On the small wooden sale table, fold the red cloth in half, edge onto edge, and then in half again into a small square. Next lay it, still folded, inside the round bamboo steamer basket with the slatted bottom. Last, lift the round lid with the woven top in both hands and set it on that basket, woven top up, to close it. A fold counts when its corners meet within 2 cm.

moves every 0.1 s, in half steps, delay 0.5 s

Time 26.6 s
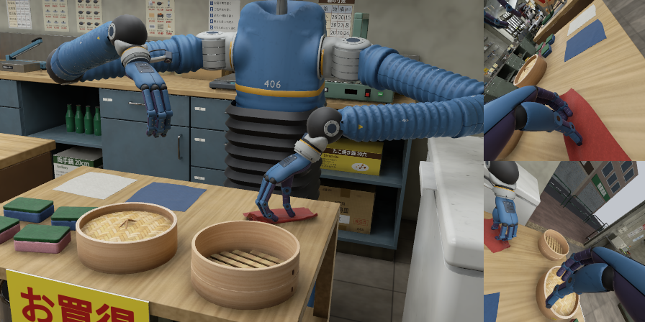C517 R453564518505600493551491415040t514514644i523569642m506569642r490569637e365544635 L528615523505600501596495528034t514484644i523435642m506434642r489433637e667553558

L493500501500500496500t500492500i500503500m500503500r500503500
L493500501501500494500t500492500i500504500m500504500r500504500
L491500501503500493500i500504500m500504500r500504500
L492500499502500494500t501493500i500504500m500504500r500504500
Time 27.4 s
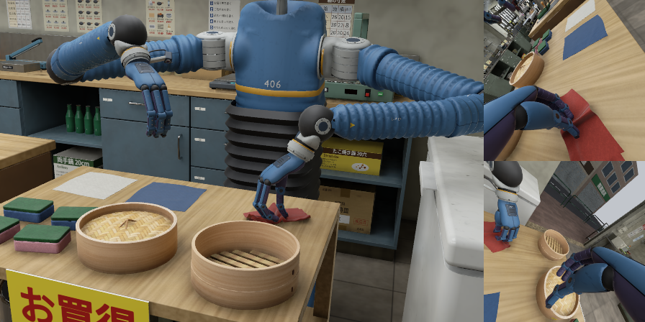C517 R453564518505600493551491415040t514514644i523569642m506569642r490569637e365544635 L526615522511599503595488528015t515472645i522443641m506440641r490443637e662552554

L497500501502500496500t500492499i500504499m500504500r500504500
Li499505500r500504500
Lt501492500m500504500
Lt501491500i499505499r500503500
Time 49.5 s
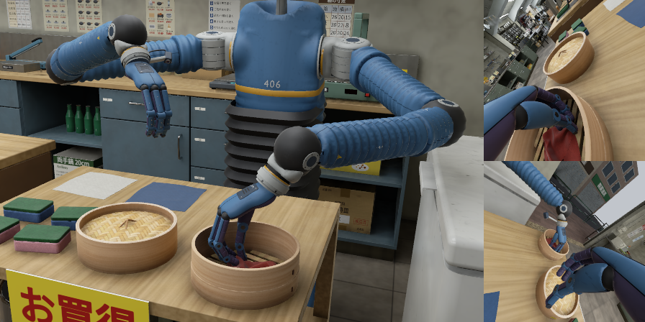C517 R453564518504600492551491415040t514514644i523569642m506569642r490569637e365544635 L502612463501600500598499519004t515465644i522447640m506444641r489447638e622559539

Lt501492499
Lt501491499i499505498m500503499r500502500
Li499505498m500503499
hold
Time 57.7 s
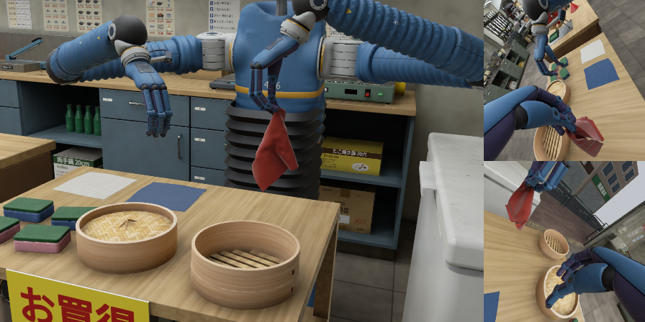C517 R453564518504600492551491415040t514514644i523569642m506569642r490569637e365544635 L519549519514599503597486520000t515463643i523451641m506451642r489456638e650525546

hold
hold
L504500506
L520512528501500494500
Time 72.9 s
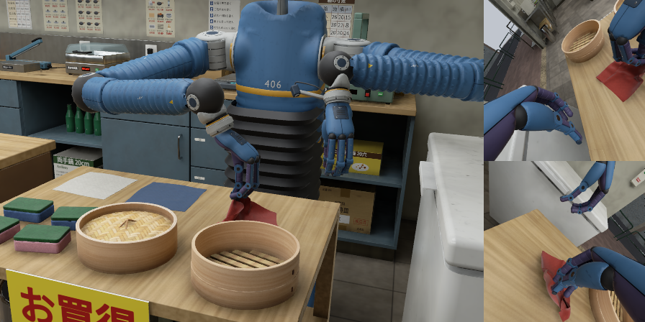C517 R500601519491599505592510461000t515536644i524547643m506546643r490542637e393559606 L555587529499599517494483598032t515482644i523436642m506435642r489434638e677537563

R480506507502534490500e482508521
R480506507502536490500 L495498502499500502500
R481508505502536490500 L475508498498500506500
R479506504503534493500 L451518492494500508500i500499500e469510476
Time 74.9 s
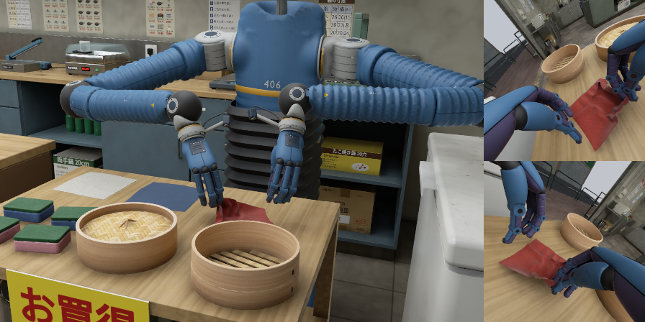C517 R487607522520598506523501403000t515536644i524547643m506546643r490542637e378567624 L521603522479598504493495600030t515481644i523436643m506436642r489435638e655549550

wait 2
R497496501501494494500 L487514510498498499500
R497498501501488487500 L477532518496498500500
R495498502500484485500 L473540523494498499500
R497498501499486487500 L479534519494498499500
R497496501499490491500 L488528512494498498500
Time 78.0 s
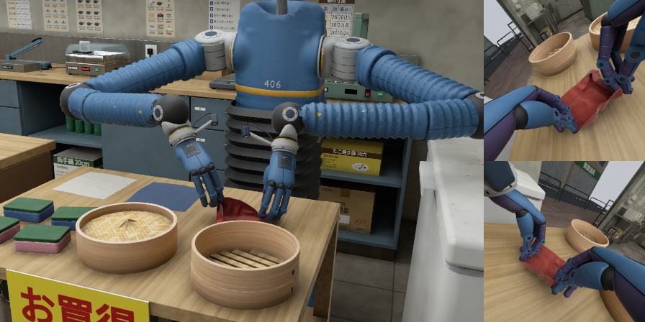C517 R487607522530595509535499406000t515536644i524547643m506546643r490542637e377570627 L517615523477597510492488599000t516464644i523450640m506448640r490451637e651555549

Li499506499m500502501r500501500
Lr500501500
R502492501502504501500 L503490503502502501500t501490499m500503500
R503482497507512503500 L507470503501506503500i499505498r500501500
R504472495508516506500 L510452502498510504500t501491499r500501500e519478506
R504468495509516508500 L513442501498510506500t500495500i499503499m500502500e523472508
R506468496510516507500 L513440501498510506500t500496500r500501500e527472509
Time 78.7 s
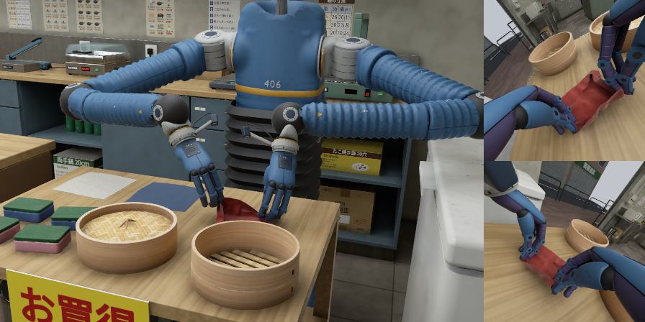C517 R487607522530595509535499406000t515536644i524547643m506546643r490542637e377570627 L517615522477597510492488599000t515464643i523452641m506451640r490455637e651555549

R508464497510516507500 L514442504498510504500
R510456502508512506500 L515436505501508503500
R515442506507508505500e514464473 L521432507504504500500
R519432512505506504500e514460473 L524428510505504498500
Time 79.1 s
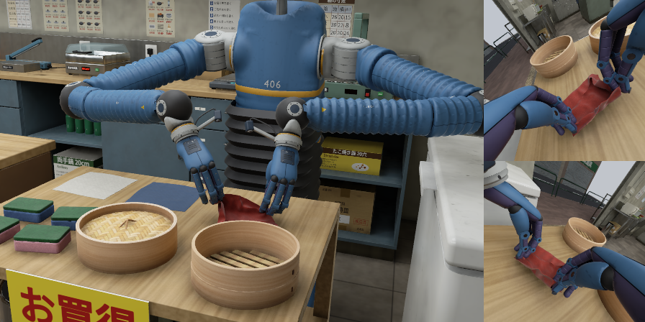C517 R487604521528595511526504404000t515536644i524547643m506546643r490542637e378566623 L518609522475596511497488599000t515464643i523452642m506451641r490456637e656551550

R522424514505504504500e514460473 L525424513
R523426517506502502500e516462474 L525424513505502498500
R524424515506502502500 L525424513505502498500
R522422514506502502500 L527424514505502498500
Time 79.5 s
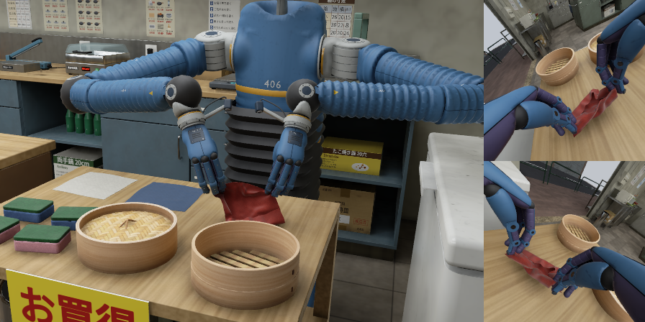C517 R489597521525596515517511402000t515536644i524547643m506546643r490542637e381562619 L521598523474596512503488599000t514464644i523453642m506451642r490457637e660547552

R523424517506502502500 L527424514506502496500
R518440514504502502500 L519438511e507470505
R508468508 L508468506e506484502
hold
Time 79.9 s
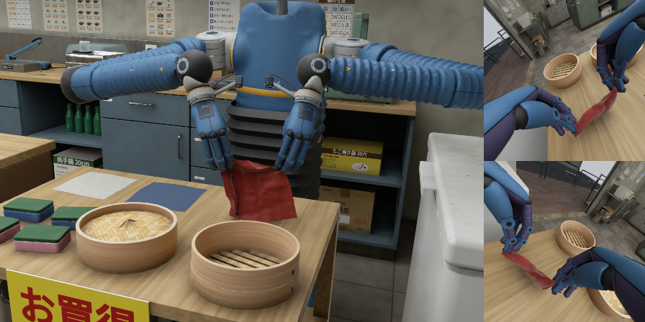C517 R494583523523596518514515402000t515536644i524547643m506546643r490542637e383553614 L527583525475596516505485599000t514464644i523453642m506451642r490457637e664540554

hold
hold
hold
hold
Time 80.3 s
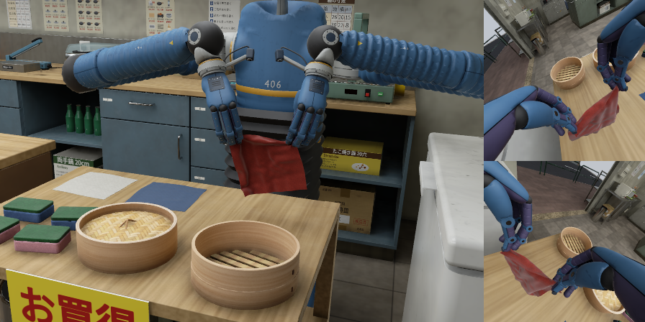C517 R498569526522595521512518402000t515536644i524547643m506546643r490542637e386544609 L532569527477595519506482598000t514464644i523453642m506451642r490457637e668533556

L498496504
R498496504 L498496504
hold
hold
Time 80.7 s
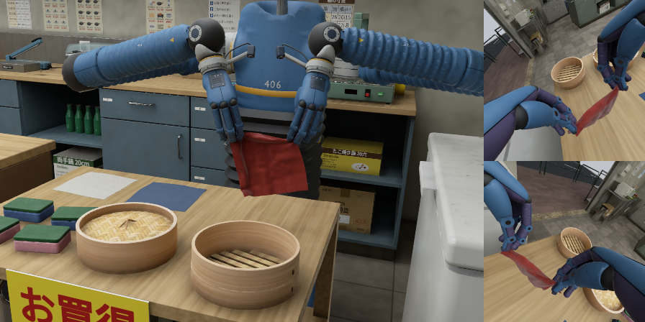C517 R498568526522595521512519402000t515536644i524547643m506546643r490542637e386544609 L532568527477595519506481598000t514464644i523453642m506451642r490457637e668533557

hold
hold
hold
hold
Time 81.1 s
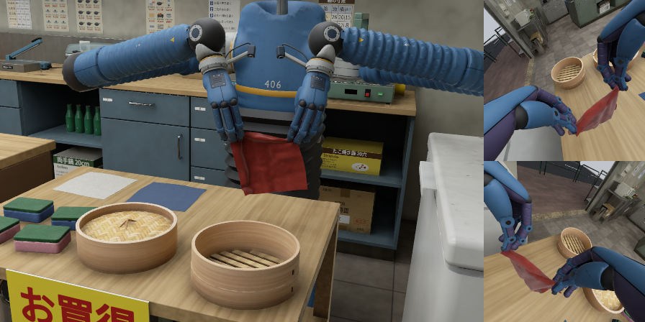C517 R498568526522595521512519402000t515536644i524547643m506546643r490542637e386544609 L532568527477595519506481598000t514464644i523453642m506451642r490457637e668533557

hold
hold
hold
hold
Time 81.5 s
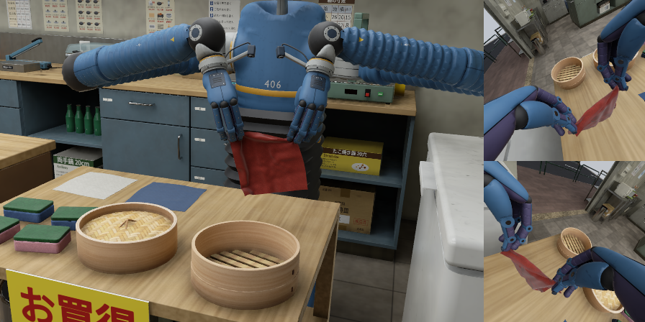C517 R498568527522595521512519402000t515536644i524547643m506546643r490542637e386544609 L532568528477595519506481598000t514464644i523453642m506451642r490457637e668533557

hold
hold
hold
hold
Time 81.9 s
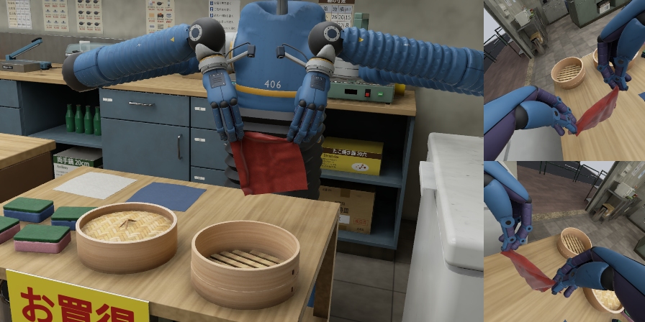C517 R498568526522595521512519402000t515536644i524547643m506546643r490542637e386544609 L532568527477595519506481598000t514464644i523453642m506451642r490457637e668533557

hold
R504504471494502499500 L502510470494502499500
R508512440488504502500e525506478 L505526437489502500500
R510518426487504501500e532508472 L509536419487502499500
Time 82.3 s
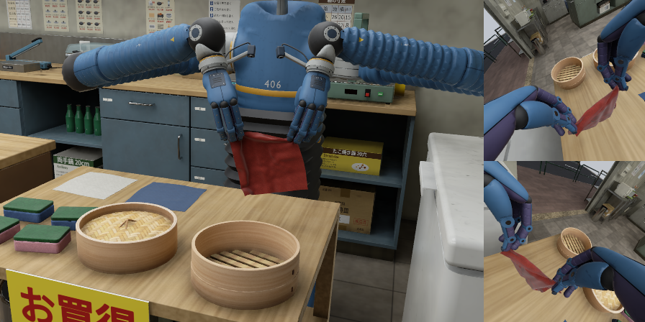C517 R498568526522595521512519402000t515536644i524547643m506546643r490542637e386544609 L532568527477595519506481598000t514464644i523453642m506451642r490457637e668533557

R509514423487502501500 L508534421486502498500t501494500
R508516425485502500500 L507532423485502500500t501493499i499504498
R506514431485502500500 L507532429485502500500t501492499
R505520454482502501500 L507534449483502499500t501491499i499505498m500502499
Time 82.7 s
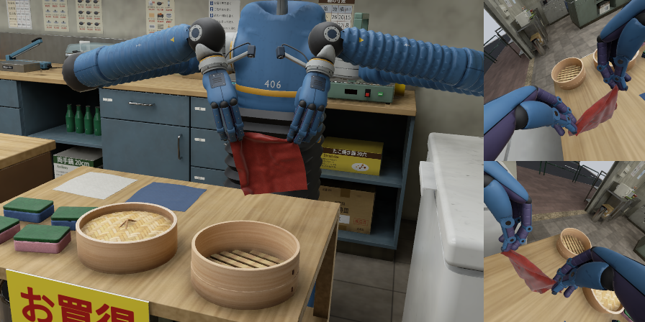C517 R499568524522596519511517402000t515536644i524547643m506546643r490542637e387544608 L533569525477596518506483598000t514464644i523453642m506451642r490457637e668533557

R504526480482502501500 L504536476481502498500t501489499m500503499e505516504
R503532519480502500500 L502538512480500500500i499506498
R500536546480502500500 L500536539480500500500t501490499i499505498
R499542558483500499500e467540536 L499538552484500502500t501494500i499503499m499502499
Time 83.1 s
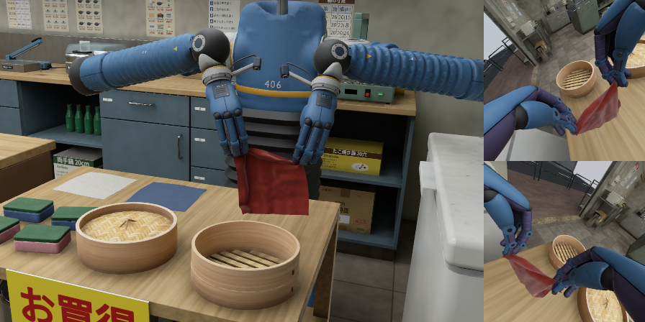C517 R501572507522597510509508401000t515536644i524547643m506546643r490542637e394546603 L535577507478597510508492599000t515464644i523453642m506451642r490457637e668537557

R501542559487500499500e470536535 L499538552487500501500t501495499
R501544559492500499500e475536533 L500538550
R499544558496500500500 L498536549496500500500t501495500i500503499
R499544558 L499536548
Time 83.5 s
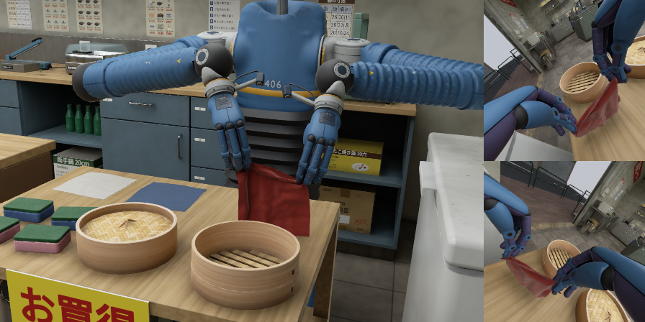C517 R502578501521598498508496400000t515536644i524547643m506546643r490542637e394551603 L536585500479598498509504600000t515464643i523453642m506451642r490457637e669541558

R500544556 L499536548
R500542555 L500532546503500499500
R499540552504500500500 L499530543e500510500
R499536548509500499500e491516516 L498528540507500499500
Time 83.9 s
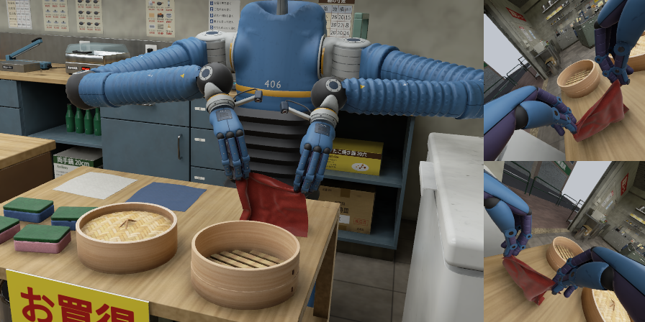C517 R502588513522597488507486401000t515536644i524547643m506546643r490542637e387558611 L536593510478597489509513599000t515464643i523453642m506451642r490457637e672546561

R500536546511500500500e492512514 L499526539511500500500
R500534546511500500500e494512513 L499524539511500500500
R500536546513500499500 L501526538512500498500
R500532541513500499500 L500524535513500499500
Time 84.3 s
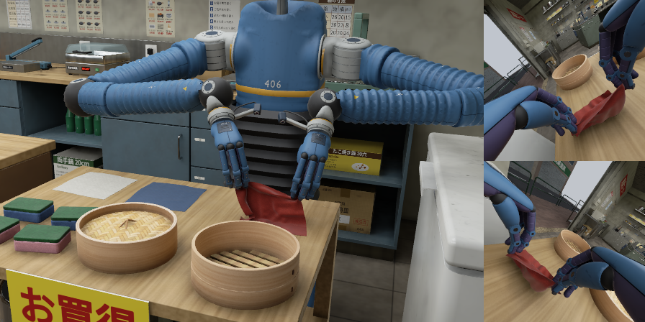C517 R503598524522597488508486401000t515536644i524547643m506546643r490542637e383565617 L536601520478597488509514599000t515464644i523453642m505452642r490457637e673550562

R498528534513500499500 L498520530513500499500
R501524529513498499500 L499518523513500499500
R500520524511500500500i498492496 L499516522513500499500
R500514520508500501500t501509499i498495497m500499498r500502500 L499510517t500497500i499501499m500501500r500498500
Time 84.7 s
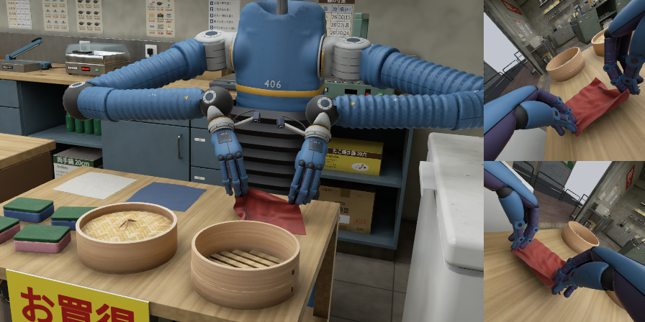C517 R503606534521597494507492401000t515536644i524547643m506546643r490542637e381568621 L536608528478597494509508599000t515464644i523453642m505452642r490457637e674551562

R498506514504500500500t500503500i499498498m500500499r500505500 L499504513504500500500t501500500i499499500m501500500r500495500
R500504511t500496500i499503499m500505500r500510500 L500502511t500505500i500495500m501496500r500490500
R499504508t500498500i500500499m500502500r500506500 L499502508500500500500t500503500i500498500m500498500r500494500
R499502508t500494500i500503499m500505501r500506500 L499502508t499506500i500495500m500494501r500494500
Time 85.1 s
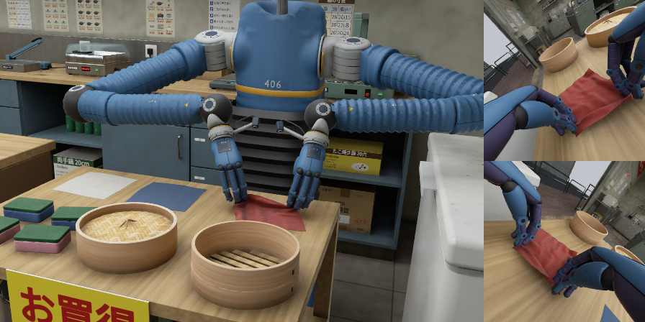C517 R503613542522597503508502400000t515536644i524547643m506546643r490542637e380571623 L536613535478598503509498600000t515464644i523453642m505452642r490457637e673553562

R499500508498500499500t500496500i500501500 L499500508497502501500t500504500i500498500m500496502r500498501
R501502509496500500500t500493501i500505500m500508502r500507501 L499500508496502500500t500508501i500495500m500492502r500494501
R501502509496500500500t500498500i500501500m500506502r500504501 L498500510496500500500t500506500i500499500m500495502r500496501
R501502509496500500500t500496500i500504500m500509502r500507501 L498500510496500500500t499508500i500496500m500491502r500493500
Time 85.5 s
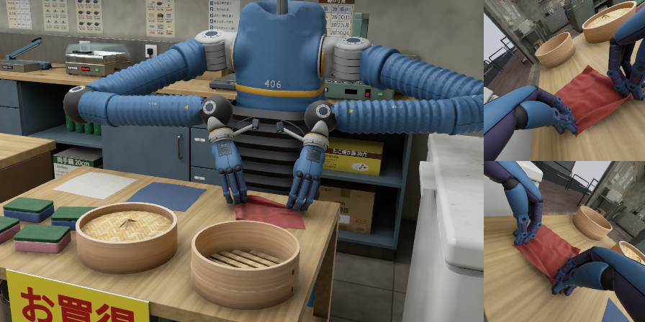C517 R503615545522597507507505400000t515536644i523549643m506548641r490547637e380572624 L536615537478597508509494599000t515466644i523451642m506451641r490452637e673554563

R501502509m500508503 L499502508496500500500r500495500
R500502511496500500500t500492500i500506500m500512503r499509501 L499502508496500500500t499509500i500494500m500490502r500492500
R500500511494500499500t499495500i500502500m500508503r499505501 L500500511496500500500t499507500i500497500r500498500
R499492508t499492500i500504500m500510503r500507500e493496506 L500492511496500500500t499509500i500495500m500489502r500498500
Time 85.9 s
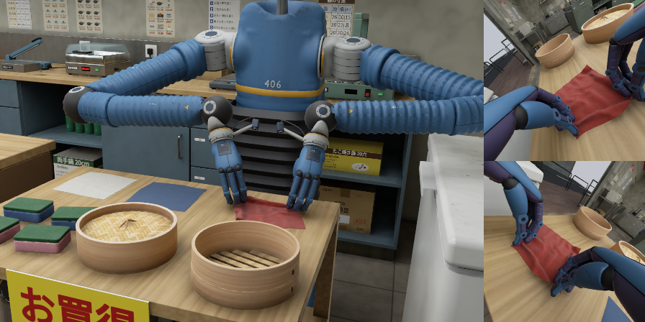C517 R503615546522597506508504400006t515531644i523552642m506551641r490553637e380572624 L536615538478597506509496599008t515470644i523447642m506447641r490447637e674554563

R498482504t499490500i500506500m500512502r500508500 L499482508t500511499i500494500m500488501r500496500
R500464500503500499500t500489500i500508500m499514501 L499464502501500498500t500508499i500494500m500492500
R499454493504500500500t500495500m500502499r500502500 L499454497504500500500t501500500m500502499
R498462473504500500500t501500500m500496499r500499500 L496462483504500500500t500496500m500506499e497476492
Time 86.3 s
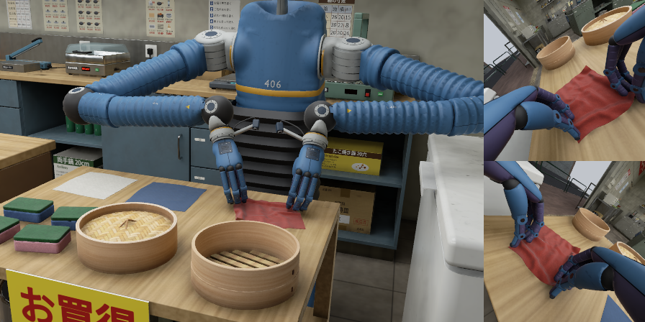C517 R503615547521598503507501400014t515528644i523556642m506557641r490559637e379573625 L536615540478597503509499600020t515477644i523442642m506441641r490439637e674555563

R498480454504500500500m501494499r500498500 L497480471505500498500
R496492439504500500500t500501500m500497499e519486471 L496490459505500498500
R496494433504500500500 L496494455504500500500
R496496433504500502500m500499500 L497496455504500500500
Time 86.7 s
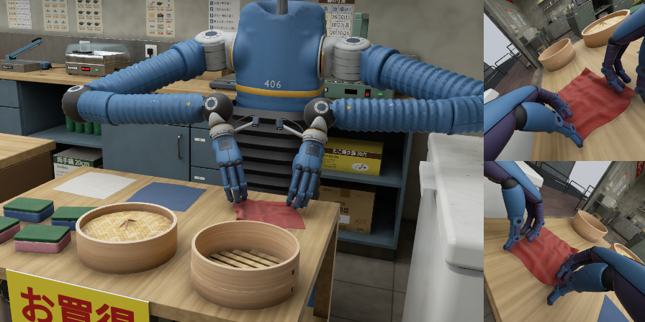C517 R503612548522598502507500400036t514516644i523563642m506571643r489569638e378571625 L536612541478598502509500600041t515488644i523435642m506428643r490434637e674554563

R498498438504500502500 L498498460504500500500
R497496462 L498496475
L497496492
hold
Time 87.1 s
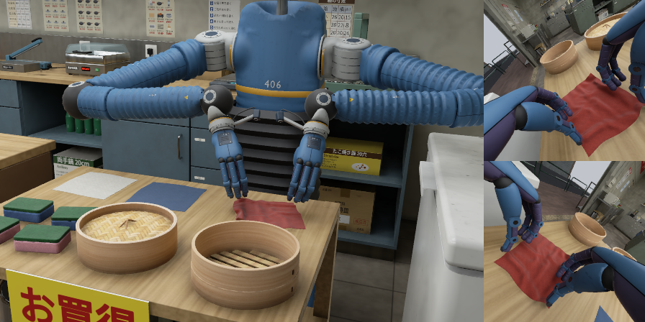C517 R503607539522598505507504400036t515516644i523566642m506567642r489567638e381567620 L536607535479598506509496600035t515483644i523434642m506433642r490433637e673550562

hold
hold
hold
hold
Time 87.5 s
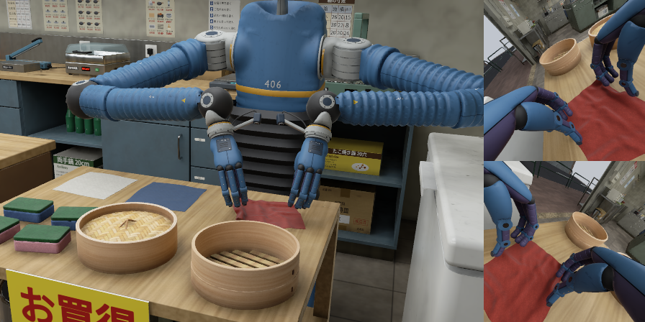C517 R502607527521597509508507401035t515516644i523566642m506566642r489567638e386565615 L535607527479597509509493599035t515483644i523434642m506433642r490433637e672550561

R500498500 L500498500
hold
hold
hold
R504514506494494498500t500501500r500498500 L502512512494498499500t500499500r500502500
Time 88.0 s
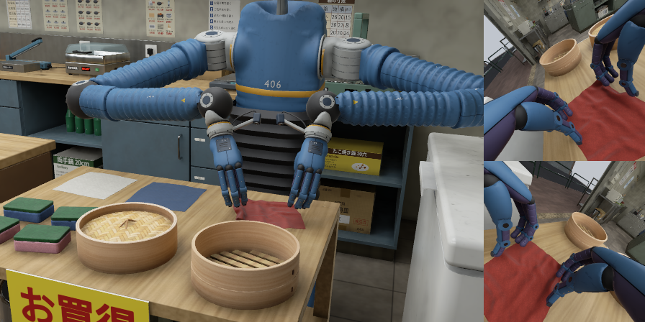C517 R502607527521597508507507400035t515516644i523566642m506566642r489567638e386565615 L535607527479597508509493599035t515483644i523434642m506433642r490433637e672550561

R509530510488488497500t500505500i500497499m500498499 L505528518488496502500t500495501i500503500m500501500
R507534509t500501500i500499500m500498500 L504532515490498502500t500499500i500501500r500501500
R505522504t500502500i500499500m500499500e500514504 L501524507t500498500i500501500
R502516501498500499500t500499500 L498518504498500499500t500502499m500501500
R499512502 L499516502t500501500
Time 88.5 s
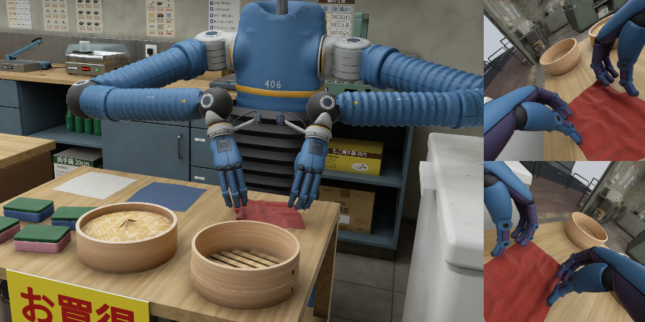C517 R502607527521597508507507400035t515516644i523566642m506566642r489567638e386566614 L535607526479597508509493599035t515483644i523434642m506433642r490433637e672550561

R498508504498500499500
Rt500501500i500499500m500499501r500499500 L499504502t500499500i500502500r500502500
R499504502502500501500t500503500m500500501r500496500 Lt500497500r500504500
R498506499t500508500i499497499m500499500r500495500 L498504499502500501500t500493500i500503499r500505500
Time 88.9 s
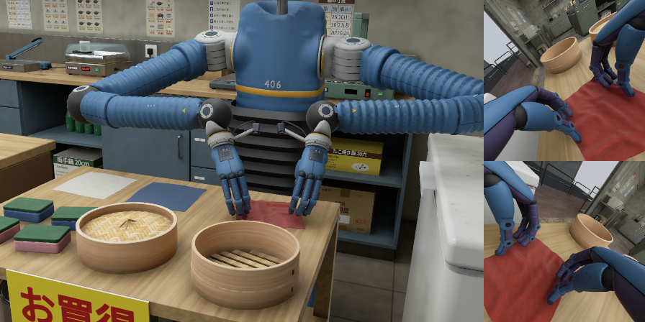C517 R504614527522598504513501401031t515519644i523565642m506565642r489565638e385570617 L536614528478597502508499600031t515481645i523435642m506434642r490434637e673554562

R499506497504500500500t500512501i499495499m500498500r500496500 L499504497504500500500t500489500i499505498m500502500r500504500e495496496
R499504497t500511501i499494499m500498500r500497500 L499502497t500488500i499505498m500502500r500503500
R499504497504500500500t500510500i500495499m500497500r500497500 L499502497504498500500t500490500i500505499m500503500r500503500
R499504497504500500500r500497500 L499502497504498500500t500492500i500504500m500504500r500504500
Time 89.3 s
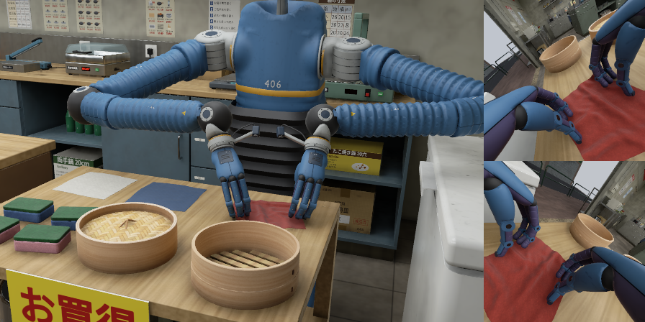C517 R504615527522598503513500401030t515519644i523564642m506564641r489565638e385571617 L536615528478598502508500600031t515481644i523436642m506435641r490435637e673554562

R500504496506500501500t500507499i500497500m500497500r500497500 L500502496506500501500t500493500i500504500m500504500r500504500
R498504495506500501500t500506499i500497500m500497500r500496500 L500502496506500501500t500493500i500504500m500504501r500504501
R498504495506500501500t500506500i500496500m500497501r500496501 L500502496506500501500t500494500i500504500m500503501r500504501
R497504497506502501500t500506500i500495500m500496501r500496501 L499502497508500501500t500494500i500504500m500503501r500503501
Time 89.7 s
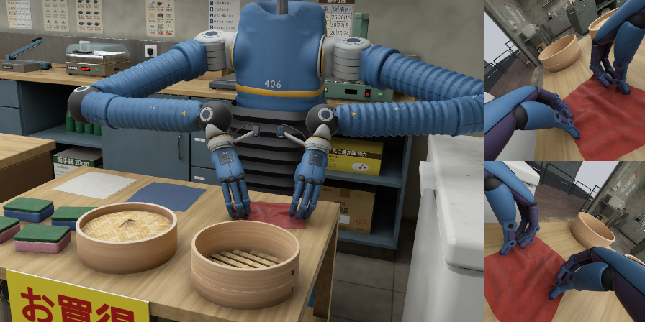C517 R504615527522597505513502401019t516527645i522559641m506562641r489560637e386570616 L536615528478598504508498600019t515473644i522441640m506438641r490440637e673553562

R497504497509502499500t500505500m500497501r500496501 L499504497509500499500t500495499i500504500m500503500r500503500
R499504497509500499500t499505499i500496499m500497500 L500504496509500499500t500495499r500503500
R499504497509500499500r500498501 L500502496509500499500t500494499i499504499m500502501
R499504497509500499500t500506499i499496499m500499501 L499502497508500501500t500493499i499505499m500502501r500502501
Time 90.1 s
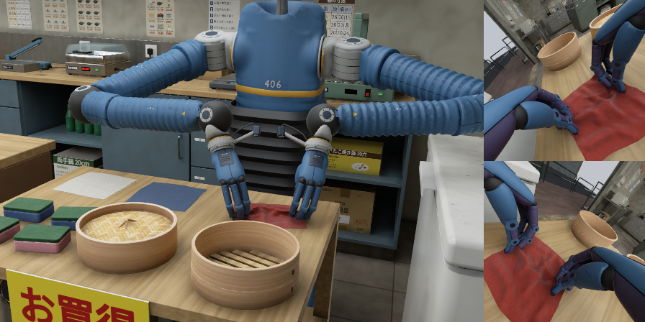C517 R504615526521597509513506401007t516534644i522555640m506557640r489555637e387569615 L536615526478597507507494600006t516466644i522446640m506443640r490445637e673553562

R498504499509500499500i499495499m500498501r500499501 L501502498506500501500
R498504499t500507499 L500502500506500501500t500492499m500501501r500501501
Rr500499501 Lt501491499i499505498m500501501r499501501
Rt500508499m500499501 L499502502
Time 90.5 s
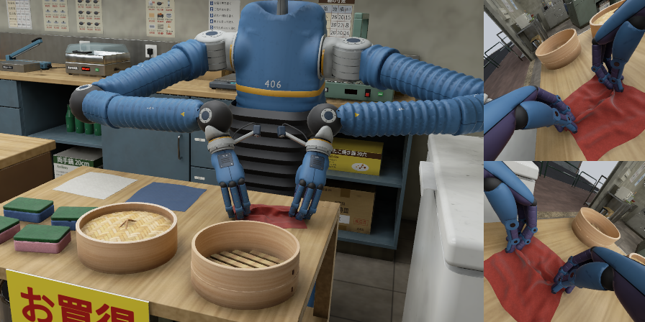C517 R504615524521597514513512402000t516537644i523551641m506551640r490549637e389568612 L536615525478597513508488599000t515464644i523449641m506448640r490451636e672553561

Ri499496499 Lm500501501
Rt501509499 Lt501490499
hold
Ri500496499
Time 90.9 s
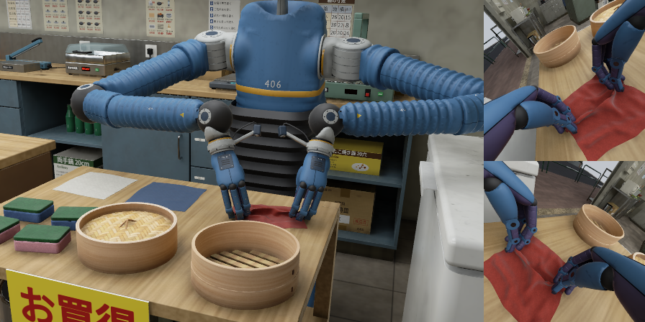C517 R504615524521596519513516402000t515537644i522550641m506549640r490546637e390568611 L536615525478596517508484598000t515464644i522450641m506450640r490453637e672552561

Rm500499501
R499492508504500500500i499495498r500500501 L499490508
R497472516506500501500t500510499i499495498e498482495 L500470515504500500500
R498452521509502499500m500498500r500499500 L500452520509500499500i499506498m500502499r500501500
R495442522509502499500t500507500i500496499m500498500 L501444522511500500500t501494500i500504499m500502500e501476498
R497446527515500500500t500504500i500498500m500499500 L500446526515500500500t500497500i500503500m500501500e502476496
R498450530520498500500 L498448530520500500500e498480495
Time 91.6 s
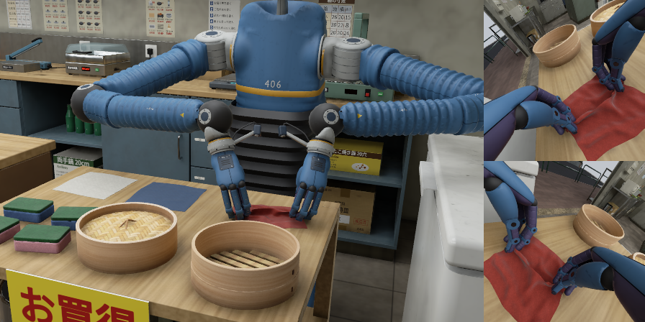C517 R504615524521596519513516402000t515536644i523549642m506549640r490545637e390568611 L536615525478596518508483598000t515464644i522450641m506450640r489455637e672552561

R499456532526498500500i499497499r500499500 L497456533526500500500e496486494
R498456536530500500500t500506499 L498456536530500500500t501495500i499503499m500502500
R498470530530500502500t500507499i499496498m500498499 L498472530530500500500t501494499i499504498m500502499
R498494514525500502500t501508499 L498494514525500502500t501492499
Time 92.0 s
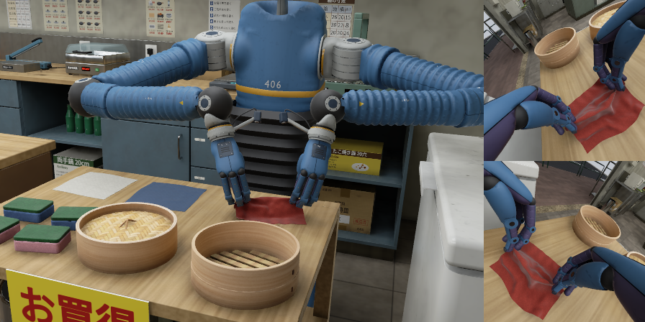C517 R503606528521594525512523403000t515537644i523549642m506549642r490545638e389563611 L537606529478595524508477597000t515464644i523450642m506450642r489455638e673549561

R500514496519500502500t501507499 L498514495517500501500t501494499
R500526476511500500500t500504499i499497499 L500526476511500500500t501496500i500503499r500501500
R499528462504500500500 L501528463m500502500
R499526456503500499500r500499500 L502526455503500499500
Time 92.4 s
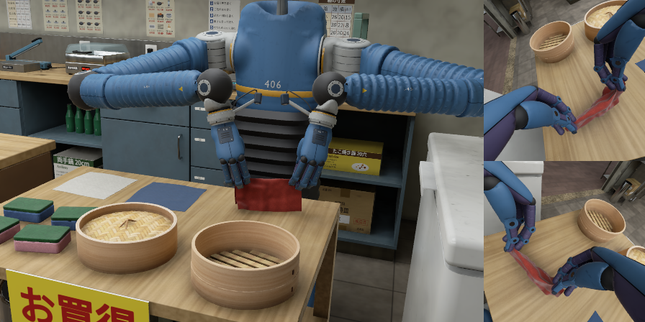C517 R503597536521588542513541409000t515537644i523549642m506549642r490544638e390557608 L536597536477588541507459591000t515464644i523451642m506450642r489455637e672545560

R502524455 L500522454
R501524457e528506480 L499522456
R500522459496500500500 L500522461496500500500
R499520462493500501500 L501522463e490506493
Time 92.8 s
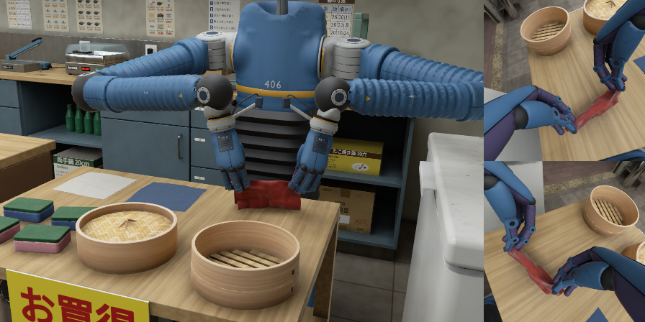C517 R503601532520583553512551415000t515537643i523549642m506549642r490544638e395559604 L536601533477582551508449586000t515464643i523451642m506450642r489456638e671547559

R500524465494500499500 L501522463494500499500
R501524463494500499500 L501522463494500499500
R499518471 L501518472494500499500
L498508488
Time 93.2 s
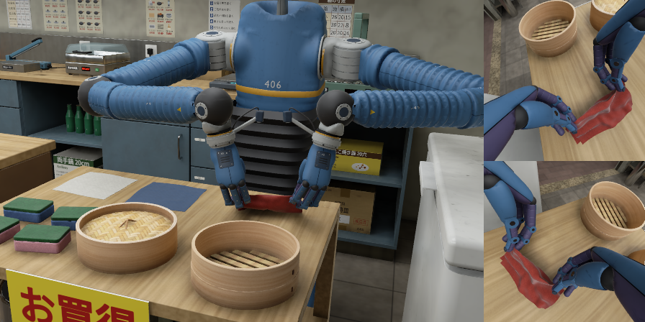C517 R504606524521582553513552415000t515537643i523549642m506549642r490543638e399560601 L536606524477582552508448585000t515464644i523451642m506450642r489456637e669549558

L498498499
hold
R499496502498500499500
hold
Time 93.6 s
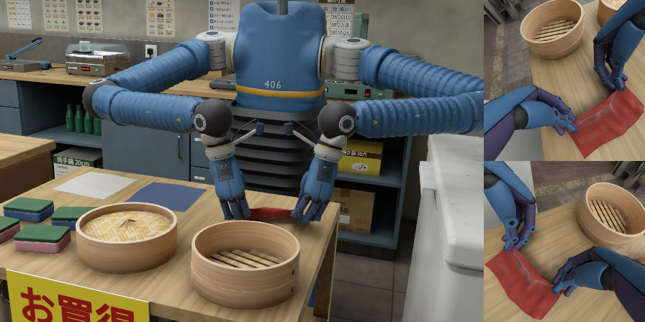C517 R504611515520584550513549414000t515537643i523549642m506549642r490543638e403562599 L537611516477584549508451587000t515464644i523451642m506450642r489456637e667550557

Li499503499
Rt500502500i500498499m500499500r500502500 Lt500497500i499502499m500501499r500498500
Rt500498501i500501500m500501500r500506500 Lt500501500i499499500m500499500r500494500
Rt500496500i500502500m500502500r500508500 Lt500504500i500498500m500498500r500492500
